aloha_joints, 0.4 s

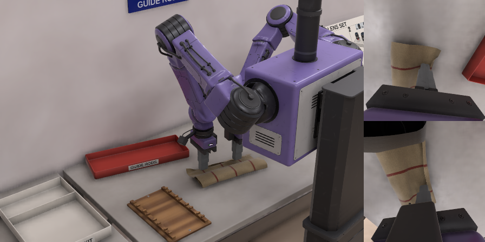R joints 104 17 49 122 -82 -60 46, 319 -47 828, 0 0 -100, 96 -29 0, 0. L joints 124 0 29 120 -66 -28 -10, 359 82 828, 1 -1 -100, 96 -28 1, 0. Torso joints 781. Base. Camera -719 1210 1815, 64 -61 -46, -70 -71 -2
[2.165, -0.006, 0.503, 2.090, -1.160, -0.484, -0.177, 0.00, 1.820, 0.288, 0.851, 2.132, -1.434, -1.047, 0.805, 0.00, 0.781, 0.000, 0.000, 0.000]

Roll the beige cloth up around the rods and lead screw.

[2.159, -0.015, 0.498, 2.086, -1.170, -0.474, -0.170, 0.00, 1.815, 0.285, 0.847, 2.131, -1.444, -1.043, 0.811, 0.00, 0.781, 0.000, 0.000, 0.000]
